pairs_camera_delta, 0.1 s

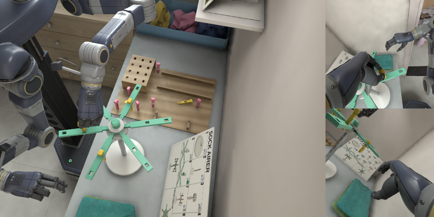R -357 266 811, 54 57 62, 84 -28 -46, 70, tips 15 4 125, 24 89 126, 6 89 125, -10 40 66, -21 39 60. L -271 48 823, -36 57 73, -20 -82 54, 2, tips 16 -34 124, 16 -56 126, 6 -45 64, -11 -42 58, -21 -41 52. Base. Camera 1893, 3 -51 -86

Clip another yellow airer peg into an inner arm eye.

R: grip=+1 thumb thumb_x=+0 thumb_y=+0 thumb_z=+0 index index_x=+0 index_y=+0 index_z=+0 middle middle_x=+0 middle_y=+0 middle_z=+0 ring ring_x=+0 ring_y=+0 ring_z=+0 little little_x=+0 little_y=+0 little_z=+0 | L: position x=+1 y=+3 z=+5 rotation rx=-0.1 ry=+0.0 rz=+0.0 grip=-2 thumb thumb_x=+1 thumb_y=-7 thumb_z=-2 index index_x=+1 index_y=+8 index_z=-3 middle middle_x=+0 middle_y=+0 middle_z=+0 ring ring_x=+0 ring_y=+0 ring_z=+0 little little_x=+0 little_y=+1 little_z=+1 | base forward=+0 left=+0 turn_left=+0.0
